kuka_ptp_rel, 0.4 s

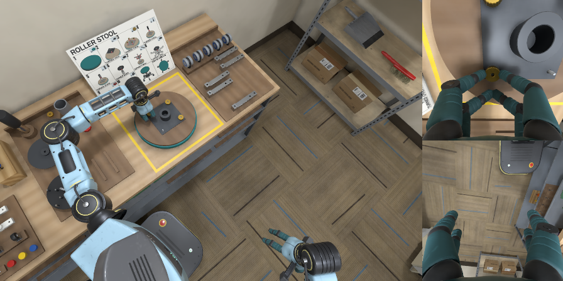R joints 115 71 -82 113 -68 115 138, 376 -303 1048, 0 0 -100, 0 100 0, 112, tips 19 -66 131, 19 66 131, -19 66 131, -19 -66 131. L joints 88 79 -89 92 -90 89 -87, 454 462 848, 0 -1 -100, -16 -99 1, 19, tips 19 17 130, 19 -18 131, -19 -5 126, -19 5 127. Torso joints 589. Base. Camera 220 -29 1861, 32 17 -93, 66 -75 9

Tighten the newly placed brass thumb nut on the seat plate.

L: PTP_REL {A1 -0.68, A2 -0.33, A3 0.77, A4 -1.28, A5 -0.14, A6 0.11, A7 -17.47}
L: GRIP(3.7)
